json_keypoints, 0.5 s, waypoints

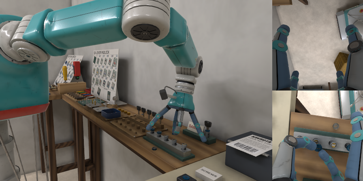R 322 -540 47, -32 2 -95, 78 58 -25, 11, tips 0 -12 111, 80 0 120, 0 12 112, -86 0 117. L 269 502 236, 0 0 -100, 42 -91 0, 126, tips 0 73 123, 73 0 123, 0 -73 123, -73 0 123. Base. Camera -240 -864 294, 75 64 -18, 65 -76 0
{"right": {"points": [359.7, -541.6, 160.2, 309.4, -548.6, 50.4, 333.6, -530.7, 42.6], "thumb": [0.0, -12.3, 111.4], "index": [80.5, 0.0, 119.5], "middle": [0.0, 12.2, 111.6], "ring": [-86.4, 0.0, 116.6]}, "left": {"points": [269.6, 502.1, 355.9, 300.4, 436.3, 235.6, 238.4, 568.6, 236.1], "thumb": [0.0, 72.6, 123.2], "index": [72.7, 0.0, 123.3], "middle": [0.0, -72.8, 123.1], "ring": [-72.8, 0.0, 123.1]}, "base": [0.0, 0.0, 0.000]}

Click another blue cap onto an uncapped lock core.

{"right": {"points": [354.8, -534.8, 155.4, 312.5, -546.0, 43.2, 327.8, -534.1, 38.1], "thumb": [0.0, -9.0, 108.9], "middle": [0.0, 6.3, 108.2], "ring": [-87.3, 0.0, 116.2]}, "left": {"points": [269.5, 502.0, 355.8, 300.2, 436.2, 235.6, 238.3, 568.6, 236.1], "thumb": [0.0, 72.7, 123.1], "index": [72.4, 0.0, 122.7]}}
